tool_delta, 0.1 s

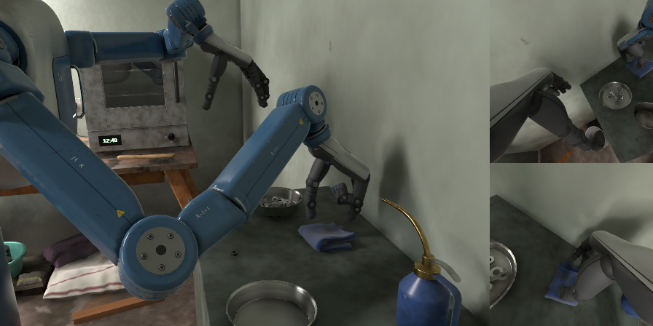R 198 409 895, -15 99 -2, 98 15 16, 51, tips 22 17 177, 21 117 178, 8 62 106, -14 57 94, -30 55 85. L -31 186 1169, 0 100 0, -98 0 -19, 136, tips 21 15 175, 30 -149 177, 6 -149 178, -18 -150 173, -40 -147 146. Camera 471, -1 30 95, 100 2 0

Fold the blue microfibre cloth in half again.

R500501501501500500487t500509489i500489487m500500500r500500500l500500500 L500500500500500500500
